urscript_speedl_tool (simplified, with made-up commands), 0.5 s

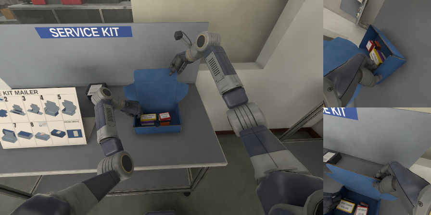R 50 342 601, -50 87 -7, -4 6 100, 0, tips 16 38 124, 24 50 125, 4 51 125, -13 51 122, -27 49 109. L -149 565 491, -2 94 34, -100 0 -5, 4, tips 15 -37 124, 20 -55 125, 4 -56 125, -13 -56 121, -28 -50 108. Base. Camera 1475, 0 71 71, 100 0 0

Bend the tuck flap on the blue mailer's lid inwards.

right: speedl(in_tool([-0.002, -0.006, 0.006, -0.47, 0.01, -0.28]), a=5)
right: rq_move(255)
right: set_thumb([0.000, 0.000, 0.000])
right: set_index([0.000, 0.000, 0.000])
right: set_middle([0.000, 0.000, 0.000])
right: set_ring([0.000, 0.000, 0.000])
right: set_little([0.000, 0.000, 0.000])
left: speedl(in_tool([0.000, 0.000, 0.000, 0.00, 0.00, 0.00]), a=5)
left: rq_move(255)
left: set_thumb([0.000, 0.000, 0.000])
left: set_index([0.000, 0.000, 0.000])
left: set_middle([0.000, 0.000, 0.000])
left: set_ring([0.000, 0.000, 0.000])
left: set_little([0.000, 0.000, 0.000])
set_base([0.000, 0.000, 0.000])
